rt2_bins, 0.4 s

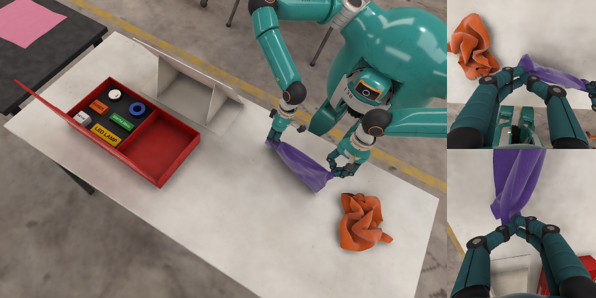R 462 -130 103, 15 3 -99, 96 25 16, 0, tips 0 -16 143, 12 -4 144, -12 -3 145. L 456 106 198, 15 4 -99, 25 -97 0, 0, tips 0 6 145, 12 -3 146, -12 -4 146. Base. Camera 1015 85 1041, -37 -29 -88, -70 71 6

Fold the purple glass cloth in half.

0 167 137 89 132 118 128 255 128 128 128 128 128 128 128 128 128 192 144 67 131 118 128 255 128 128 128 128 128 128 128 128 128 128 128 128
